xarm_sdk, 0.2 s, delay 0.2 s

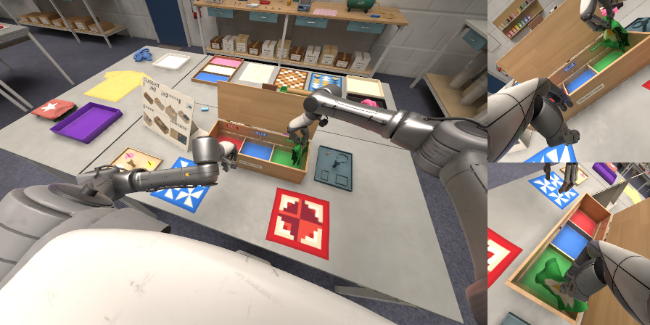R 687 -38 184, 1 -35 -94, -2 94 -35, 0, tips 16 35 134, 20 50 134, 6 51 134, -12 51 132. L 482 220 167, 0 0 -100, -100 0 0, 49, tips 13 -18 134, 25 -83 136, 6 -84 135, -11 -84 132. Base. Head 20 54. Camera 124 27 743, 54 20 -82, 34 -94 0
right.set_servo_cartesian([686.9, -37.8, 184.2, -159.7, 0.1, -179.0])
right.set_gripper_position(0)
right.move_thumb(16.0, 35.0, 134.4)
right.move_index(20.0, 50.3, 134.1)
right.move_middle(6.3, 50.8, 134.3)
right.move_ring(-11.6, 50.9, 131.5)
left.set_servo_cartesian([481.8, 220.3, 167.5, 179.9, -0.1, -90.1])
left.set_gripper_position(401)
left.move_thumb(13.2, -18.3, 134.3)
left.move_index(25.2, -83.1, 136.0)
left.move_middle(6.4, -83.7, 135.5)
left.move_ring(-11.4, -83.9, 131.6)
base.move(0.0, 0.0, 0.0)
head.move(20.1, 54.5)

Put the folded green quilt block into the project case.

right.set_servo_cartesian([687.6, -56.0, 152.1, -157.0, 0.0, -178.9])
right.set_gripper_position(1)
right.move_thumb(18.5, 59.2, 125.7)
right.move_index(20.9, 38.7, 129.3)
right.move_middle(5.8, 45.7, 131.4)
right.move_ring(-11.6, 51.6, 131.5)
left.set_servo_cartesian([481.8, 220.4, 167.5, 179.8, -0.1, -90.1])
left.set_gripper_position(403)
left.move_thumb(12.9, -18.1, 134.2)
left.move_index(25.2, -83.1, 135.9)
left.move_middle(6.3, -83.3, 135.4)
left.move_ring(-11.4, -84.0, 131.6)
